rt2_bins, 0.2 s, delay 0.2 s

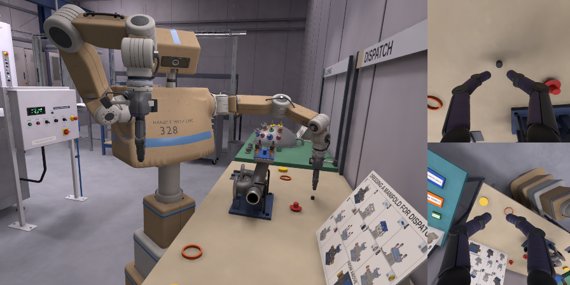R 375 -319 353, 0 0 -100, -86 50 0, 26, tips 0 -22 146, 0 21 147. L 428 545 72, 0 0 -100, 49 -87 0, 29, tips 0 23 146, 0 -22 147. Base. Camera 948 -607 523, -72 66 -22, 67 74 4

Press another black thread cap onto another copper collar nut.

0 128 128 128 128 128 128 201 128 128 128 128 128 128 128 128 128 128 128 128 198 128 128 128 128 128 128 128 128 128
